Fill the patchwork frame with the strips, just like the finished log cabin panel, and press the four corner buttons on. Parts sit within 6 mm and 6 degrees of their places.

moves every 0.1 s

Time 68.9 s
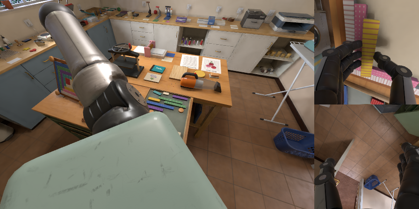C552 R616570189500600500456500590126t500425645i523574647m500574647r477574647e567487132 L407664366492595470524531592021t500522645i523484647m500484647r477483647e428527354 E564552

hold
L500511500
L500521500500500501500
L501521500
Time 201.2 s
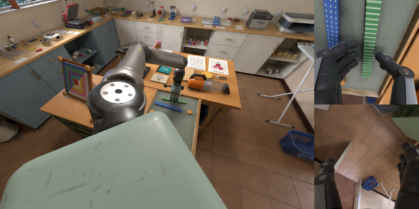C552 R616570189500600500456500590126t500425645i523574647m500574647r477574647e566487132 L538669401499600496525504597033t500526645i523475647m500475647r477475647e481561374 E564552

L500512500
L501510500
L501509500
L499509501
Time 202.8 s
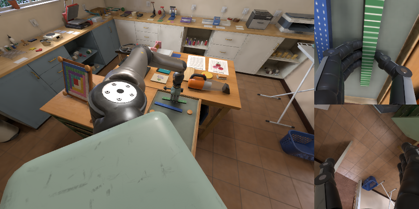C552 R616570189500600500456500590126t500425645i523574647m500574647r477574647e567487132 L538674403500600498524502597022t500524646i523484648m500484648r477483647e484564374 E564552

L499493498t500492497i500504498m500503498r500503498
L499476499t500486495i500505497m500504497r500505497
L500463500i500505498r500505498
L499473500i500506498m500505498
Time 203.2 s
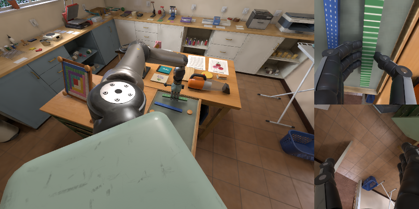C552 R616569189500600500456500590126t500425645i523574647m500574647r477574647e567487132 L538664402500600497525503597021t500522645i523484647m500484646r477483646e481560374 E564552

Lr500506498
hold
L500501500
L495500499499500500500
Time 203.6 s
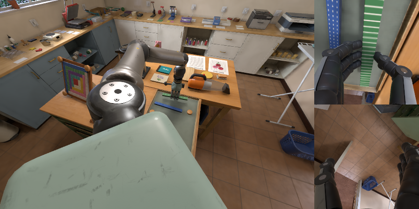C552 R616570189500600500456500590126t500425645i523574647m500574647r477574647e566487132 L538663402499600497525504597021t500522645i523484647m500484646r477483646e480560374 E564552

L471498498498500501500
L446497498496500501500
L435498499496500501500
L437499500496500501500
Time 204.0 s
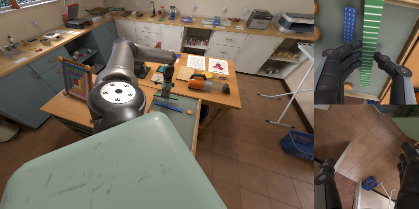C552 R616569189500600500456500590126t500425645i523574647m500574647r477574647e567487132 L520662402498600492525508597021t500522645i523484647m500484646r477483646e466557373 E564552

L438499500495500501500
L439499500495500501500
L438500499495500501500
L437502499495500501500
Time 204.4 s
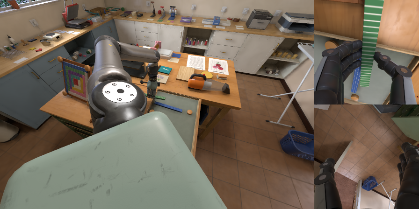C552 R616570189500600500456500590126t500425645i523574647m500574647r477574647e567487132 L490662402497599484524516596021t500522645i523484647m500484646r477483646e449554369 E564552

L437502498495500502500
L439501497495500502500
L438502498496500501500e479496490
L439504500496500501500e484499492
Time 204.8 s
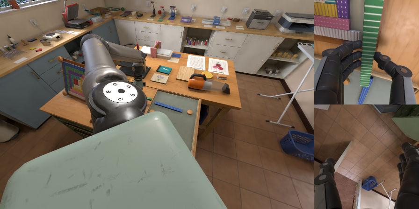C552 R616570189500600500456500590126t500425645i523574647m500574647r477574647e567487132 L463663402494597478524523594021t500522645i523484647m500484646r477483646e439551365 E564552

L438504501496500501500
L438503500496500502500
L437503501496500502500
L443503501496500501500
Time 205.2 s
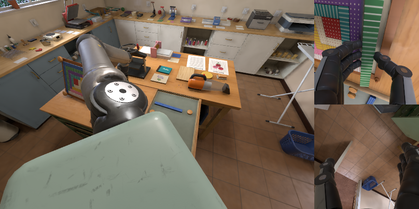C552 R616570189500600500456500590126t500425645i523574647m500574647r477574647e567487132 L436664402493595471523530593021t500522645i523484647m500484646r477483646e437550363 E564552

L465502500
L487501500
hold
L501500499500501501500
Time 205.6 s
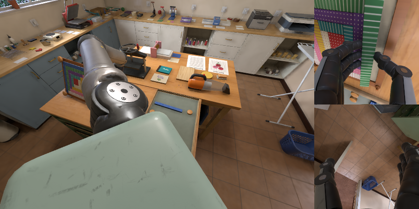C552 R616570189500600500456500590126t500425645i523574647m500574647r477574647e567487132 L430664403492595470523531592021t500522645i523484647m500484646r477483646e437551364 E564552

hold
L500501499500500500500
hold
L500500499
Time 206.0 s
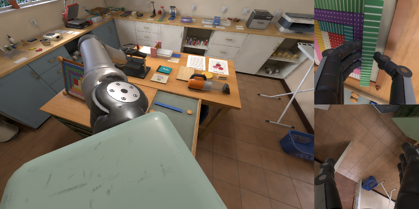C552 R616570189500600500456500590126t500425645i523574647m500574647r477574647e567487132 L430664403492595470524531592021t500522645i523484647m500484646r477483646e438551364 E564552

L500502499
L500510498
L500518497
L500519498
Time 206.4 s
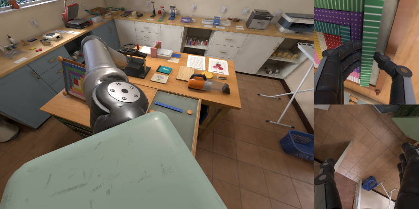C552 R616570189500600500456500590126t500425645i523574647m500574647r477574647e567487132 L430669402492595470524531592021t500522645i523484647m500484646r477483646e439552365 E564552

L500514498
L501508498
L503503498
L504501498
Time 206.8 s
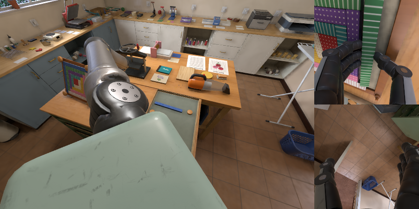C552 R616570189500600500456500590126t500425645i523574647m500574647r477574647e567487132 L431672402492595470524531592021t500522645i523484647m500483646r477483646e441554365 E564552

L504501498
hold
Lt500492498i500505499m500504499r500505499
Lt500497500i500502500m500501500r500502500
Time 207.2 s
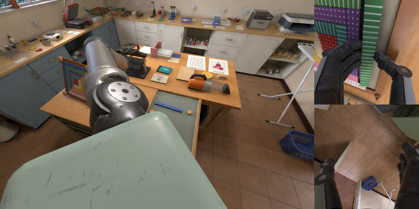C552 R616570189500600500456500590126t500425645i523574647m500574647r477574647e567487132 L431672401492595470523531592021t500522645i523484647m500483646r477483647e441553365 E564552

Lt500501500i500499500m500499500r500499500
hold
L503500499t500501500i500499500m500499500r500499500
L503499499t500502500i500499500m500499500r500499500
L501497499t500503500i500497500m500497500r500497500
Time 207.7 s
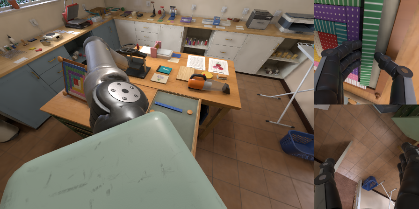C552 R616570189500600500456500590126t500425645i523574647m500574647r477574647e567487132 L432672401492595470524531592024t500524645i523482647m500482647r477482647e441553365 E564552

L499498498500501499500t500505500i500495500m500496500r500496500
L498499496t500504500i500494500m500494500r500494500
L498500494t500501500i500495500
L499500493t500499500
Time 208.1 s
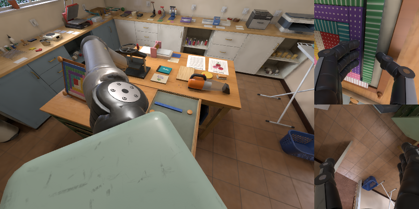C552 R616570189500600500456500590126t500425645i523574647m500574647r477574647e567487132 L432671400492595470525531592034t500528645i523477647m500476647r477476647e439552364 E564552

L499501493
L498501493
hold
hold
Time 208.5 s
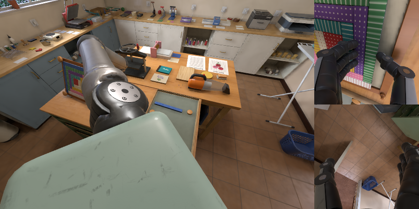C552 R616570189500600500456500590126t500425645i523574647m500574647r477574647e567487132 L431671398493595470525531592035t500528645i523475647m500475647r477475647e437551363 E564552

Lt500497500
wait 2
L500500501t500496499
L500498503
L500491503
L500484501501500500500
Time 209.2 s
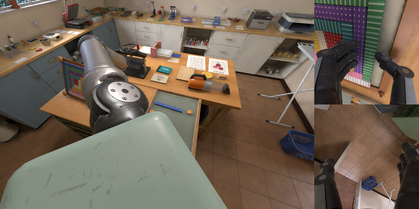C552 R616570189500600500456500590126t500425645i523574647m500574647r477574647e567487132 L431670399492595470525531592033t500526645i523475647m500475647r477475647e437551363 E564552

L500481497506500499500t500501500e471489482
L499482495511500497500e460484471
L499489495509500497500
hold
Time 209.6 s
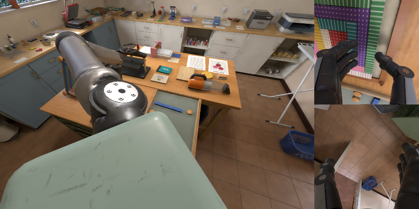C552 R616569189500600500456500590126t500425645i523574647m500574647r477574647e567487133 L431662399495598481525520595033t500526645i523475647m500475647r477475647e425545355 E564552

hold
L501501501
L504500499
L525499495501501500500
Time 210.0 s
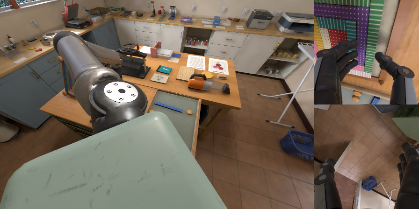C552 R616569189500600500456500590126t500425645i523574647m500574647r477574647e567487132 L432662398495598481526519595033t500526645i523475647m500475647r477475647e424545354 E564552

L549499491502502499500
L561499490503503499500
L562500490503502499500e509507507
L563501490503502499500e513509510
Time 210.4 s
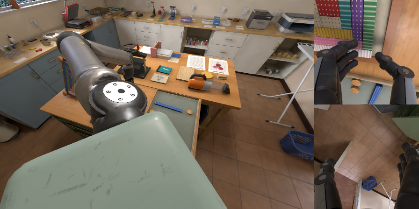C552 R616570189500600500456500590126t500425645i523574647m500574647r477574647e567487132 L456662395496599485529515594033t500526645i523475647m500475647r477475647e426546356 E564552

L564502491503502499500e520510514
L564503491503503499500
L563503491503503499500
L562502490502502499500
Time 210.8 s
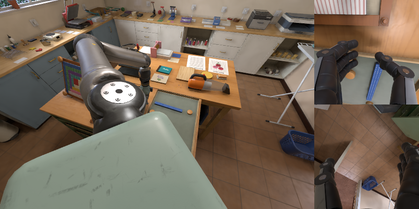C552 R616570189500600500456500590126t500425645i523574647m500574647r477574647e567487132 L484662391496599490533511594033t500526645i523475647m500475647r477475647e436550363 E564552

L562502490502502499500
L560504491503502499500
L561506492503502498500
L561506490503503498500
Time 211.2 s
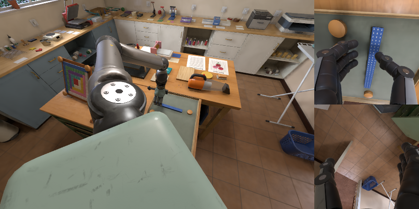C552 R616570189500600500456500590126t500425645i523574647m500574647r477574647e567487132 L511664387498600494536507593033t500526645i523475647m500475647r477475647e453555370 E564552

L556504489503502499500
L534502492502501499500
L512501497
hold
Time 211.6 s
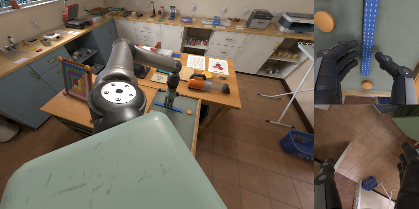C552 R616570189500600500456500590126t500425645i523574647m500574647r477574647e566487132 L526665384499600497538504593033t500526645i523475647m500475647r477475647e464558373 E564552

hold
hold
hold
L495510501
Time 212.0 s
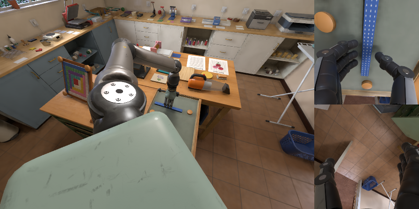C552 R616570189500600500456500590126t500425645i523574647m500574647r477574647e567487132 L526665384499600497538504593033t500526645i523475647m500475647r477475647e465558373 E564552

L491518502
L492518501
L498512500e505500501
L500509499
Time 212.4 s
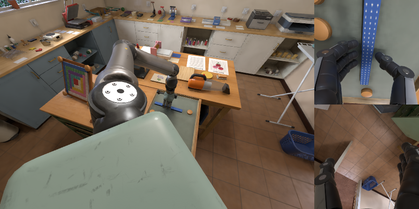C552 R616570189500600500456500590126t500425645i523574647m500574647r477574647e567487132 L524672385499600496538504593033t500526645i523475647m500475647r477475647e466559373 E564552

L501507499
L499508499
L499508499
L499505499
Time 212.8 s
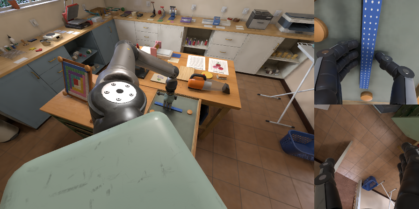C552 R616570189500600500456500590126t500425645i523574647m500574647r477574647e567487132 L524675385499600497538504593033t500526644i523475647m500475647r477475647e467560373 E564552

hold
hold
Lt500500501i500503500m500502500r500502500
Lt500496501i500506500m500505500r500506500
Lm500505500
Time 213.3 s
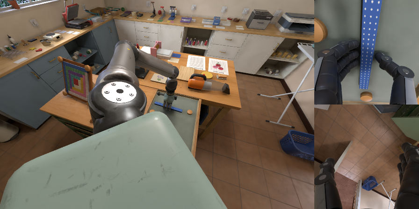C552 R616570189500600500456500590126t500425645i523574647m500574647r477574647e567487132 L524675385499600497538503593032t500525645i523476647m500476647r477476647e467560373 E564552

Lt500495500i500506500m500505500r500506500
Lt500494500i500506500m500505500r500506500
Li500506500m500505500r500506500
Lt500499500i500501500m500505500r500501500
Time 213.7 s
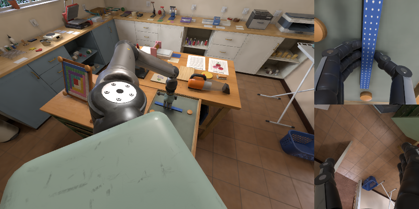C552 R616570189500600500456500590126t500425645i523574647m500574647r477574647e567487132 L525675385499600497538503593023t500523646i523483648m500482647r477483647e467560373 E564552

L499499498t500497499i500503499m500501500r500502499
L500493499t500493498i500504498m500502499r500504498
L501477499t500488496i500506498m500504498r500506498
L501466498t500487496i500507498m500505498r500507498
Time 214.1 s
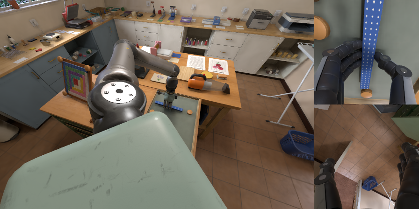C552 R616570189500600500456500590126t500425645i523574647m500574647r477574647e566487132 L525670385499600497538503593022t500523645i523484647m500483647r477483647e465558373 E564552

L500475498
Lt500488496m500505498
L500500500
hold
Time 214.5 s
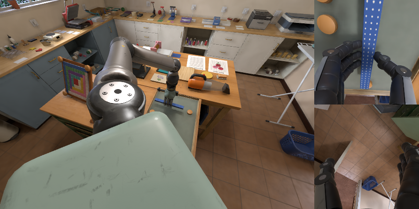C552 R616570189500600500456500590126t500425645i523574647m500574647r477574647e567487132 L525664385499600497538503593021t500522645i523484647m500483647r477484647e464556373 E564552

hold
B497504500
B490510499
B483518499
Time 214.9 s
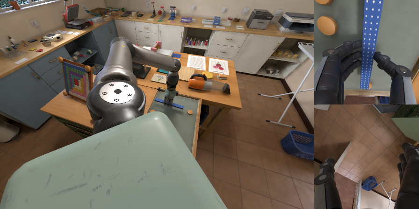C552 R616570189499600500456500590126t500425645i523574647m500574647r477574647e565487133 L524664385499600497538504593021t500522645i523484647m500483647r477484647e462556373 E564552

B476525499
B470531499
B464536499
B460541498
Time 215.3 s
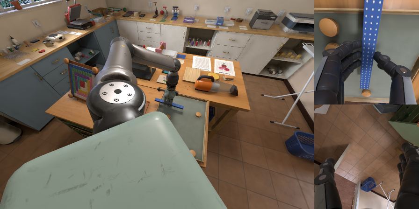C552 R616570189500600500456500590126t500425645i523574647m500574647r477574647e566487132 L525664385499600497538504593021t500522645i523484647m500483647r477484647e463556373 E564552

B457544498
B454547498
B452549498
B452549498
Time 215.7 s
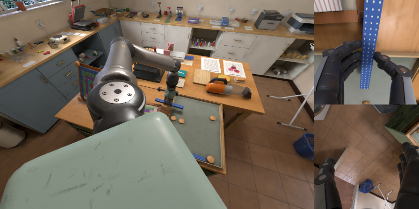C552 R616570189500600500456500590126t500425645i523574647m500574647r477574647e566487132 L525664385499600497538504593021t500522645i523484647m500483647r477484647e463556373 E564552

B453548498
B455547498
B459544498
B462539498
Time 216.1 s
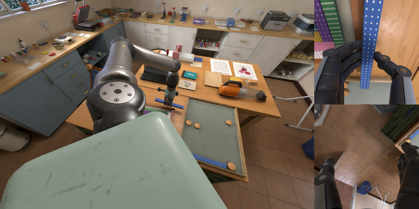C552 R616569189500600500456500590126t500425645i523574647m500574647r477574647e567487132 L525664385499600496538504593021t500522645i523484647m500483647r477484647e464556373 E564552

B467534498
B472528499
B479522499
B485515499
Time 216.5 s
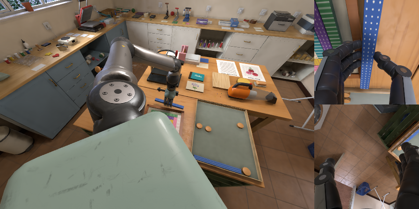C552 R616569189500600500456500590126t500425645i523574647m500574647r477574647e568487132 L526664385499600496538504593021t500522645i523484647m500483647r477484647e465556373 E564552

B493508500
hold
hold
hold
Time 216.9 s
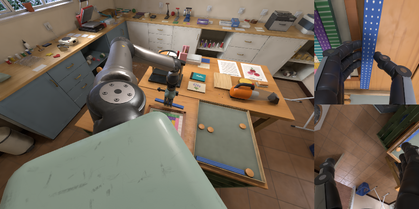C552 R616570189500600500456500590126t500425645i523574647m500574647r477574647e566487132 L525664385499600496538504593021t500522645i523484647m500483647r477484647e463556373 E564552

hold
hold
hold
hold
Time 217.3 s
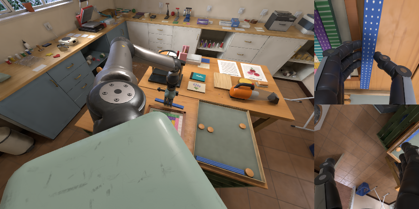C552 R616569189500600500456500590126t500425645i523574647m500574647r477574647e567487132 L525664385499600497538504593021t500522645i523484647m500483647r477484647e464556373 E564552

hold
L491499492500489500500
L482497484500478499500
L477496481500475498500
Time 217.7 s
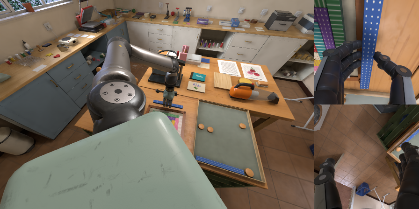C552 R616570189500600500456500590126t500425645i523574647m500574647r477574647e566487132 L522663383499600496527504596021t500522645i523484647m500483647r477484647e458556372 E564552

L477497482499475498500
L476498481499474499500
L476499481500474499500
L476499482500474499500
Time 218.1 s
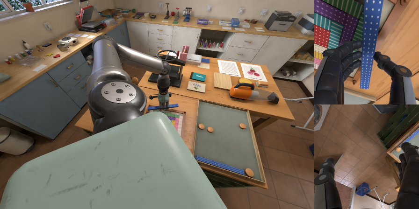C552 R616570189500600500456500590126t500425645i523574647m500574647r477574647e567487132 L512662374503600497484504599021t500522645i523484647m500483647r477484647e447553368 E564552

L477498483499475498500
L478498482500475498500
L478500481500475499500
L478501481500474499500e477495488
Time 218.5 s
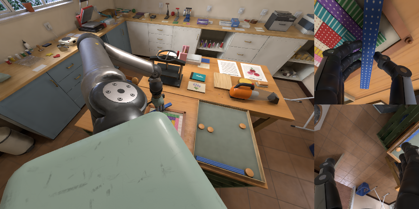C552 R616570189500600500456500590126t500425645i523574647m500574647r477574647e567487132 L503661366506600499448504586021t500522645i523484647m500483647r477484647e436549363 E564552

L478501481500474499500e477497486
L478501482501475499500e479496486
L478502484501475499500
L478503484500474499500
